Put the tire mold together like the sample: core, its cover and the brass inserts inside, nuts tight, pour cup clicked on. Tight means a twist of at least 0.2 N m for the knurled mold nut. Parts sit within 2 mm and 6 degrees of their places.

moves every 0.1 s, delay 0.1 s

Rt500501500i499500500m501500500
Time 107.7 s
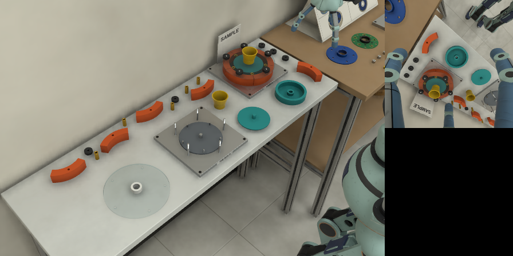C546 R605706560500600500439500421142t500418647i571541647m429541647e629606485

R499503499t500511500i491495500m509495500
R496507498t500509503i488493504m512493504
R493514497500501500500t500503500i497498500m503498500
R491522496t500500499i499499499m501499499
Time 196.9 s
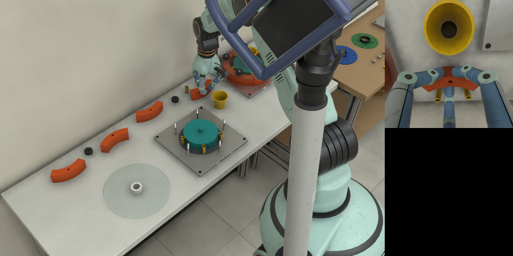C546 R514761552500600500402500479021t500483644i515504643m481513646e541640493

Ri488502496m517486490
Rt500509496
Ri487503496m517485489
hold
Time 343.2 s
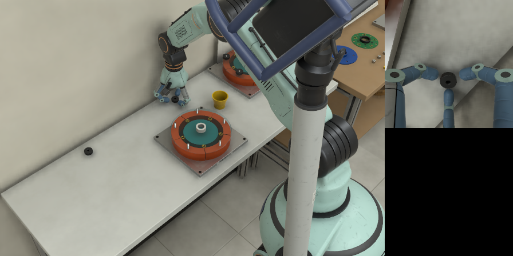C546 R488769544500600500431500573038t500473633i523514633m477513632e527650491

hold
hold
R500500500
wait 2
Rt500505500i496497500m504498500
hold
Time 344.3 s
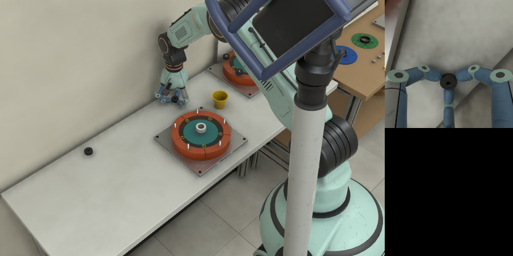C546 R488769544500600500431500573026t500479633i518510633m482511632e527650491

Rt500504500i496497500m504498500
Rt500500499i498499499m501499499
R500501500t500502497i496497496m504498497
R500502500i495497496
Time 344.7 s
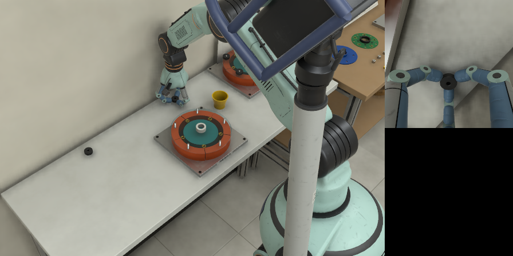C546 R488769544500600500431500573023t500480633i516510633m483510633e527650491

Ri496497497
Rt500502499
R500501500
hold
R500501500
R500502500
hold
R500501500
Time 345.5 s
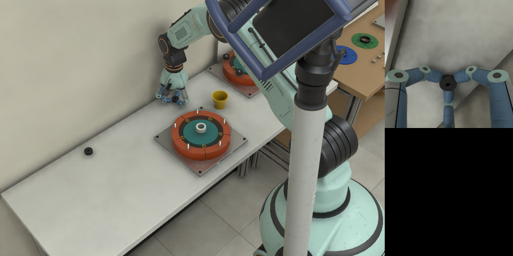C546 R488770544500600500431500573021t500480632i515509632m484509631e527651491

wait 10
R500500500
R500499500
R500498500
R501496500
R501493498
R502490497
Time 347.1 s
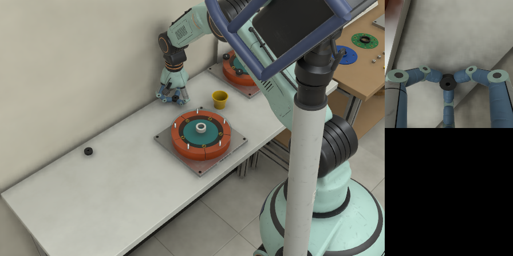C546 R488768544500600500431500573022t500480632i515509632m484509632e527650491

R503487495
R505483494
R507481491
R509479488m503497498
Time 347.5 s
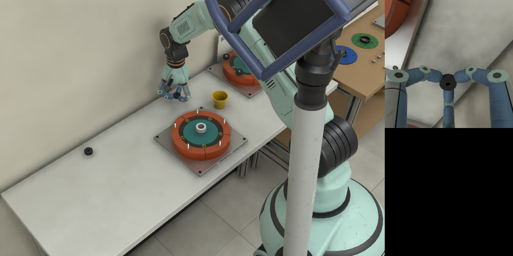C546 R489763542500600500431500573022t500480632i515509632m484509632e529645488

R512479483
R515480480
R517483477
R519486475i498498499m503499499
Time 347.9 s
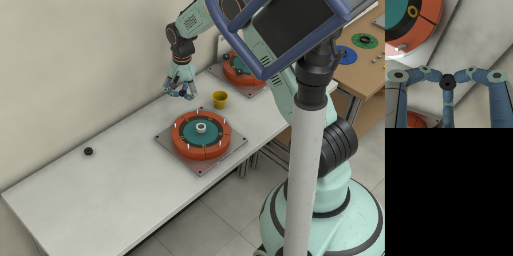C546 R495753534500600500431499573022t500480632i515509632m483508632e533635482

R520491474i497498498
R519494474m504499498
R517497478i498498498m503499498
R513499482t500501500i498498499m502499499
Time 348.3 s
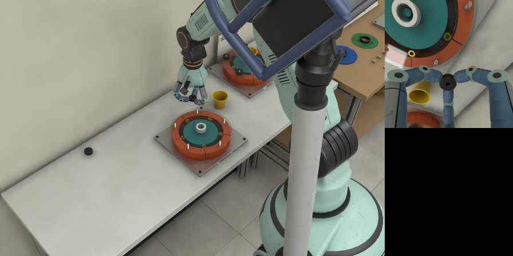C546 R503750523500600500431499573022t500480632i515509632m483509632e539625475

R509502488
R505503493
R502504497
R500504499
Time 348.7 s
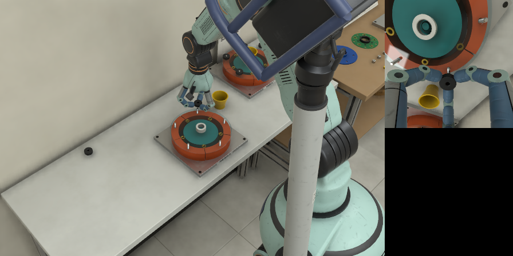C546 R507750519500600500431500573022t500479633i516509632m483509632e540622472

R499504500
hold
R500500499
hold
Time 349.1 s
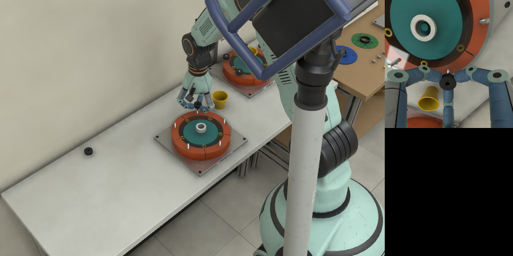C546 R507752518500600500431500573022t500479633i516509632m483509632e540623472

R500500500
hold
Rt500502499i497498498m503499499
Rt500503498m503499498
R500501500
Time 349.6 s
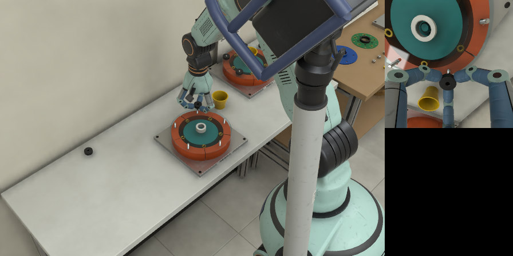C546 R507752518500600500431500573022t500479633i516509632m483509632e540623472

R500502501m503498498
R499502501
R499502501
R500502500
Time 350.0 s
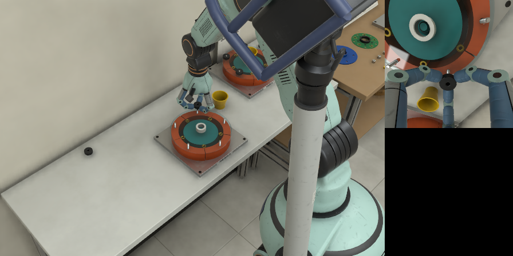C546 R507752518500600500431500573022t500480632i516509632m483509631e540623473

R500502500
hold
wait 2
R500501500
hold
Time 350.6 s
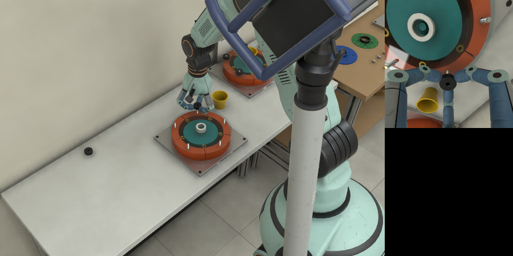C546 R506753519500600500431500573022t500480632i516509632m483508631e539624473

R500501500
R500501500
R500502500
hold
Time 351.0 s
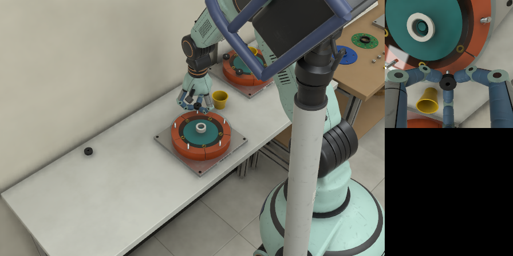C546 R506753519500600500431500573022t500480632i516509632m483508631e539624473

R500502500
R500500500i496497497m504498498
hold
hold
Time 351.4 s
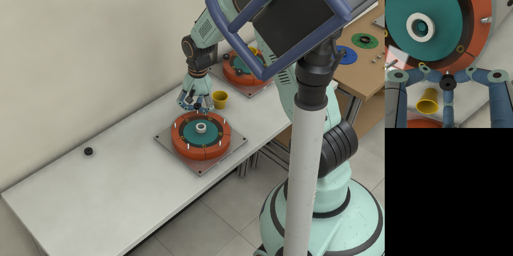C546 R506754519500600500431500573021t500480632i516509632m483508631e539624473

Ri496497498
hold
hold
hold
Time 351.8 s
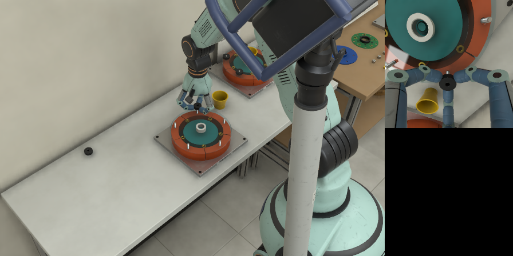C546 R506754519500600500431500573021t500480632i515508632m484508631e539624473

Ri496498498m504499498
Rm504499499
hold
Ri497498498
Rm503499498
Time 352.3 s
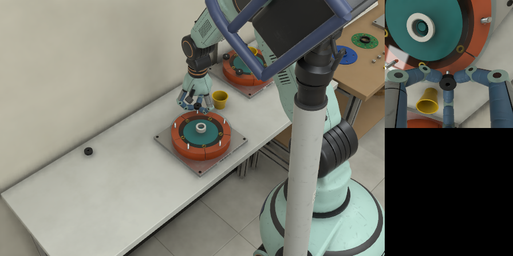C546 R506754519500600500431500573021t500480632i515509632m484509632e539624473

hold
hold
hold
hold
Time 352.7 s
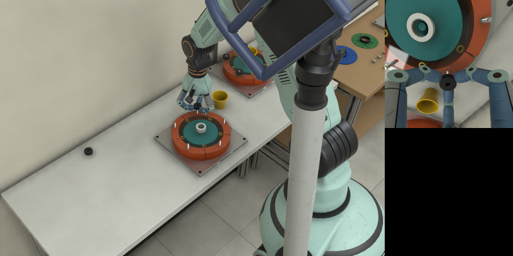C546 R506754519500600500431500573022t500480632i516509632m484509631e539624473

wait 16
R500500500500503500500
R500500500500509500500
R500500500500514500500
R500501500500515500500
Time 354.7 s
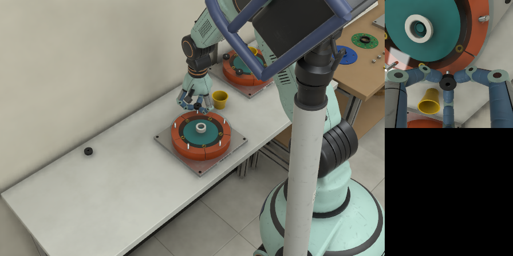C546 R506753519500600500436500577022t500480632i516509632m484509631e539624473

R500500500500515500500
R500500500500515500500
R500500500500515500500
R500500500500515500500
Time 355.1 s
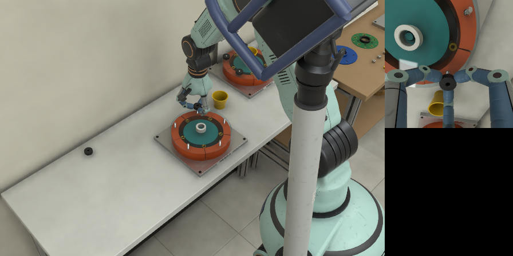C546 R506754519500600500455500589022t500480632i516509632m484509631e539624473

R500500500500516500500
R500500500500516500500
R500500500500515500500
R500500500500515500500
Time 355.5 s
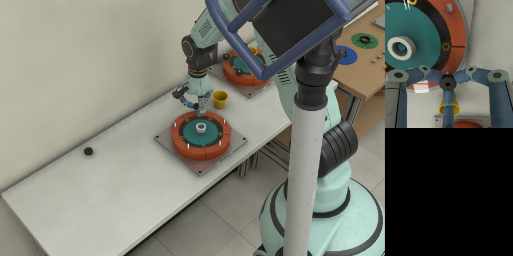C546 R506754519500600500477500597022t500480632i516509632m484509631e539624473

R500500500500515500500
R500500500500515500500
R500500500500515500500
R499500500500515500500
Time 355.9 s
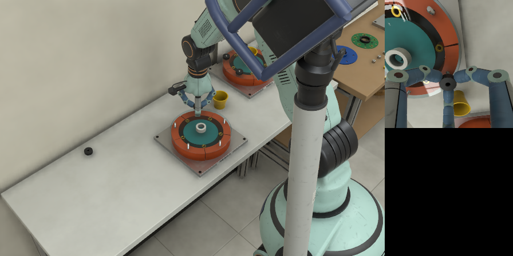C546 R506754519500600500500500600022t500480632i516509632m484509631e539624473

R499500500500515500500
R500500500500515500500
R500500500500513500500t500501499i498499499m502499499
hold
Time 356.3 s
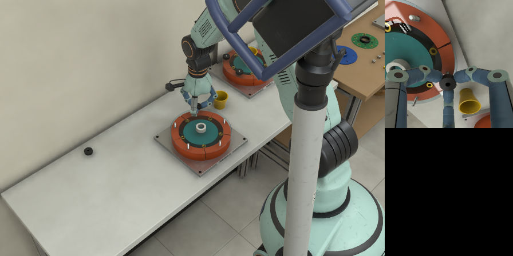C546 R506754519500600500523500597022t500480632i515509632m483509631e539624473

hold
Rm503499499
hold
R500500500500507500500
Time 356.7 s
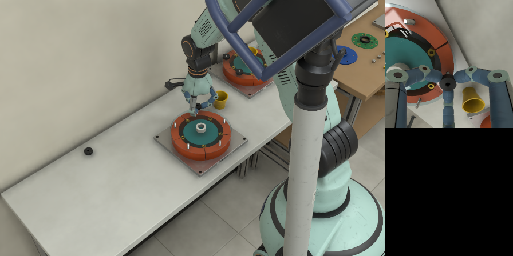C546 R506754519500600500528500596022t500480632i515509632m483509632e539624473

R500500500500523500500
R500500500500534500500
R499500500500538500500t500502500i497498499
R499500500500538500500i497498498m504498498
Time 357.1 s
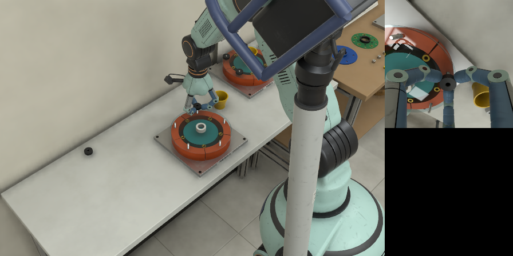C546 R507754519500600500561500579022t500480632i515509632m483509632e539624473

R499500500500539500500t500503499i496497498
R500500500500539500500
R500500500500538500500
R499500500500538500500
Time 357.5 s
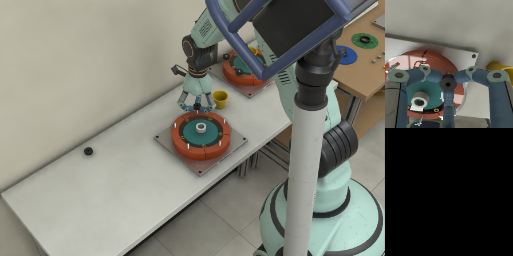C546 R507754519500600500595500533022t500480632i515509632m483509632e539624473

R499500500500539499500
R500500500500539499500
R500501500500538500500
R499501500501531500500
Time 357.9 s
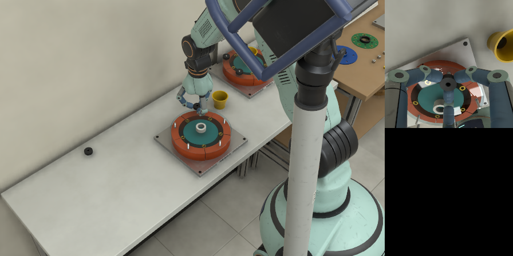C546 R507754518500600500597500475022t500480632i515509632m483509632e539624473

R499500500501516500500
R499500500500504500500
hold
hold
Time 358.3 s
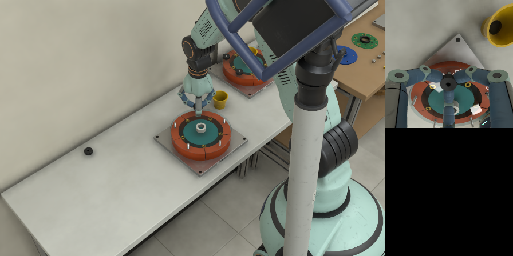C546 R507754518500600500589500455022t500480632i515509632m483509632e539624473

R500500500500500500500t500501499i498499499m502499499
Rt500501500i499500500m501500500
Rt500498500i502501500m498501500
Rt500496500i503502500m496502500
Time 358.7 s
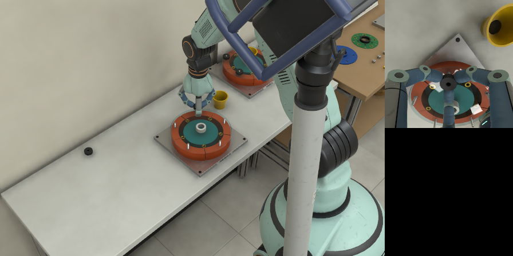C546 R507754518500600500589500455023t500480632i516510632m483510632e539624473

Rt500495500i504502500
Rt500497500i504502500
hold
Ri502501500m499501501
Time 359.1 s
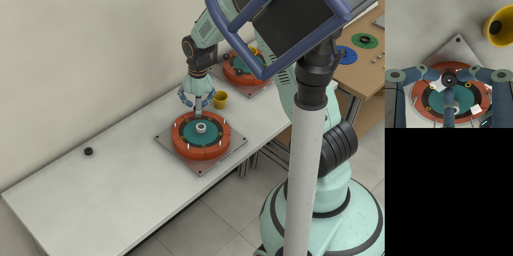C546 R507754518500600500589500455031t500476632i520512632m480512632e539624473

hold
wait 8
R500500500500494500500
R500500500500482500500
R499500500500473500500
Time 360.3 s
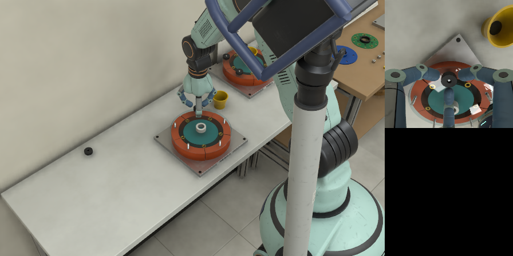C546 R507754518500600500591500458033t500475632i521512633m479512633e539624473

R499500500500470500500
R500500500500469500500
R501500500500469500500
R501500500500469500500
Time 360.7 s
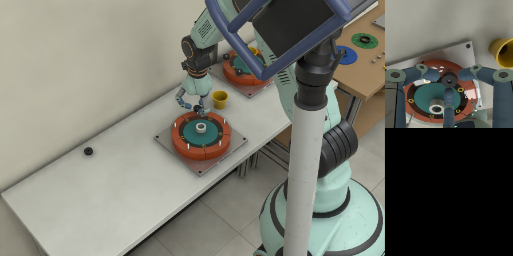C546 R506754518500600500600500500033t500475632i521512633m479512633e539624473

R500500500500469500500
R499500500500469500500
R499500500500469500500
R500500500500469500500
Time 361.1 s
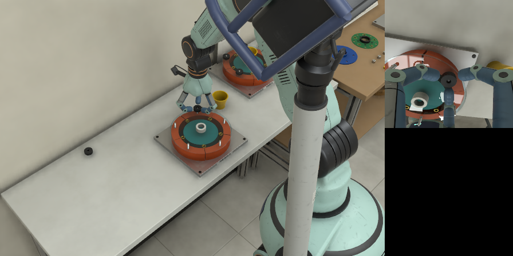C546 R507754518500600500589500545033t500475632i521512633m479512633e539624473

R501500500500470500500
R501500500500470500500
R500500500500470500500
R499500500500469500500
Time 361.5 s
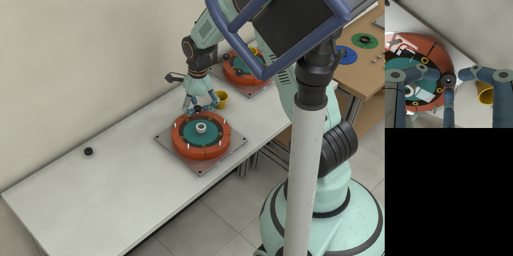C546 R507754518500600500560500580033t500475632i521512633m479512633e539624473

R499500500500469500500
R500500500499470500500
R500500500499470500500
R500500500500469500500
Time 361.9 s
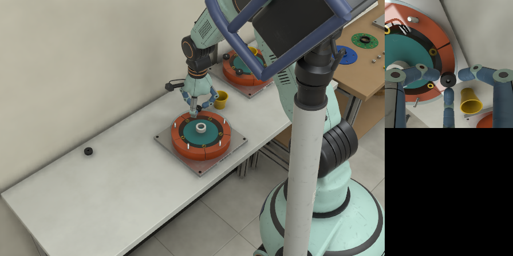C546 R506754518500600500517500598033t500475632i521512633m479512633e539624473

R500500500500469500500
R500500500500469500500
R501500500500470500500
R501500500500470500500
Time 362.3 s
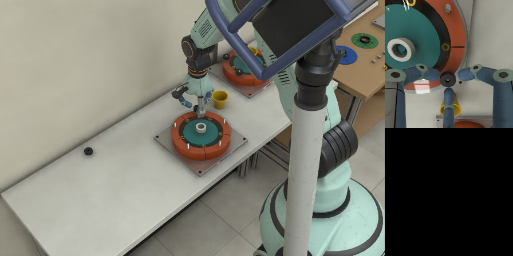C546 R506754518500600500471500596033t500475632i521512633m479512633e539624473

R500500500500469500500
R500500500500469500500
R500500500500469500500
R500500500500469500500
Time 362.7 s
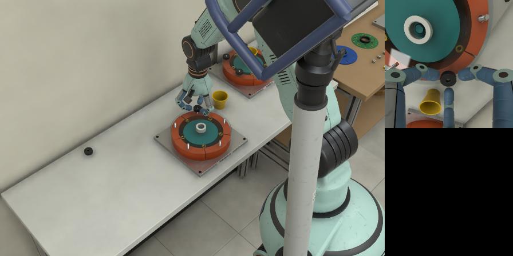C546 R507754518500600500431500573033t500475632i521512633m479512633e539624473

R499500500500476500500
R499500500500488500500
hold
hold
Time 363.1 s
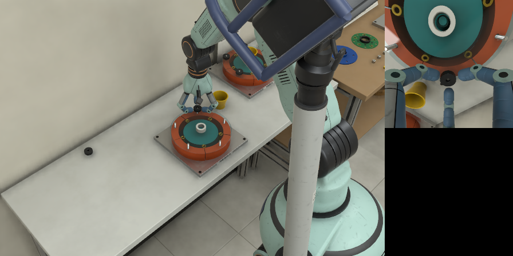C546 R506754518500600500411500545033t500475632i521512633m479512633e539624473

R500500500500500500500
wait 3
Rt500505500i496497500m504497500
hold
Rt500505500i496498500m504497500
Rt500501500i496498500m505498500
